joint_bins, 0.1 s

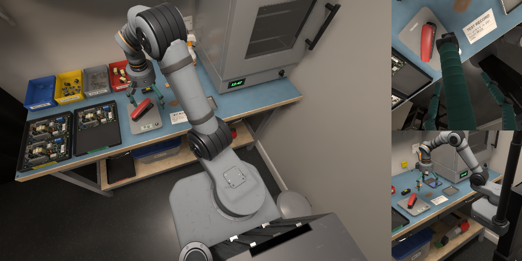R joints -12 -10 30 97 -17 62 0, 567 176 181, 0 0 -100, 9 -100 0, 128. Torso joints 883. Camera 4 147 799, 48 -16 -86, -32 -95 0

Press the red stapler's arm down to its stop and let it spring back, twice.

done
